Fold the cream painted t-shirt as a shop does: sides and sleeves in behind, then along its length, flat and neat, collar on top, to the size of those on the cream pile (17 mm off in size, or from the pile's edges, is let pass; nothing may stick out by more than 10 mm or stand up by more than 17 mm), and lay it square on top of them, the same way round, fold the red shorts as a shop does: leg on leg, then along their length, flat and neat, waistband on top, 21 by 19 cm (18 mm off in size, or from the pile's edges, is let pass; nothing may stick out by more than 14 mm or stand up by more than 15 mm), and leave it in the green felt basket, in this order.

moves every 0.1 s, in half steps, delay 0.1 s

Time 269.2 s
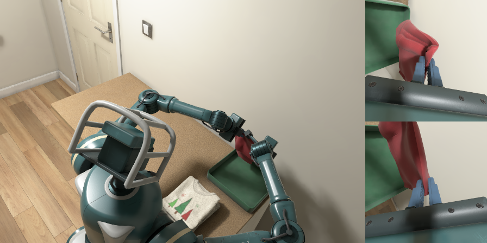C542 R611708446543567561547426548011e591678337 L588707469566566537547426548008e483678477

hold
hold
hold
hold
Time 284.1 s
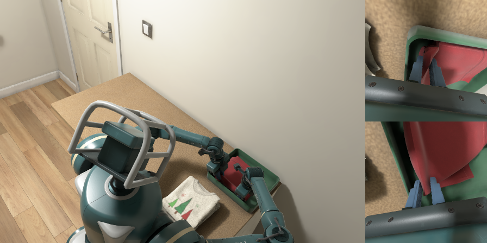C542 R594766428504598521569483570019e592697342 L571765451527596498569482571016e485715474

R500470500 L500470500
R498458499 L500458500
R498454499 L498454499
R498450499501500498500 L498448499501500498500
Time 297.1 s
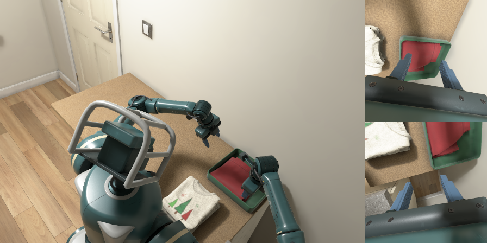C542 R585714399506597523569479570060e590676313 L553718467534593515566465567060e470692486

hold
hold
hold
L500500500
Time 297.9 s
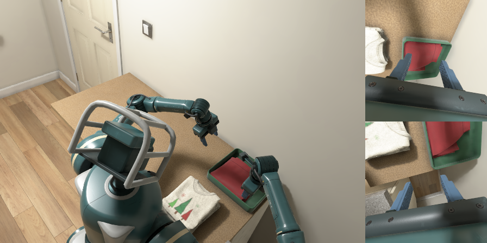C542 R585714399506597523569479570060e590676313 L553717466534593515566466567060e470692486

hold
hold
hold
hold
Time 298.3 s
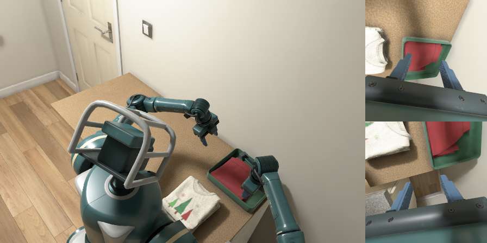C542 R585714399506597523568479570060e590676313 L553717466534593515566466567060e470692486

done
